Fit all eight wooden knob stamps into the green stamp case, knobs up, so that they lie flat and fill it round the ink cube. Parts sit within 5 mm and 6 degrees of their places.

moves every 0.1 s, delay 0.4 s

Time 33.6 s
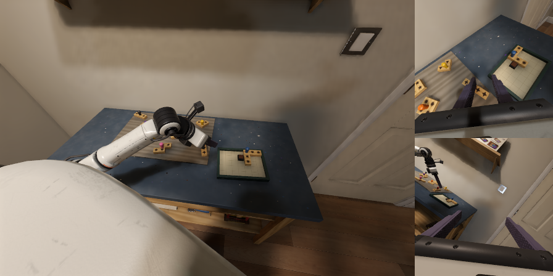C545 R616575231493507600591459509128e556597142 L501615356540580545573502432046e409593300 E533546

hold
L499500500
hold
hold
L503507504
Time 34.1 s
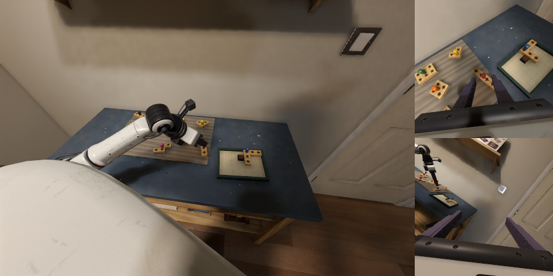C545 R616575231493507600591459509128e556597142 L492616357532583545579502439046e405591299 E533546

L507513509
L508516511
L508515510
L506511506
L503507504
hold
L501501501
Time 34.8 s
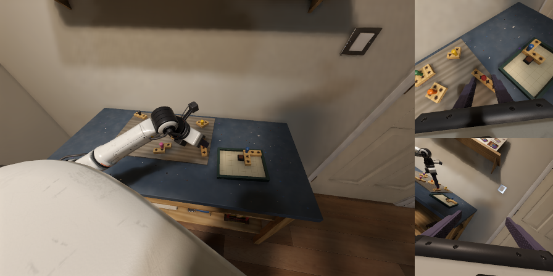C545 R616575231493507600591459509128e556597142 L494621360532583545580502440046e407592299 E533546

hold
hold
L500499500500500500460
L500499500500500500460
L500500500500500500460
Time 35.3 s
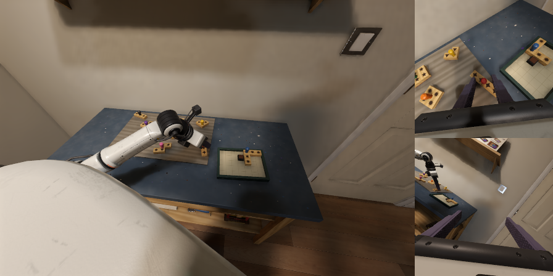C545 R616575231493507600591459509128e556597142 L495624362532583545580502440046e409594299 E533546

L500500500500500500464
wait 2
L500499500
L500493500
L500484500
L500477500e504497508
L500474500e505496509
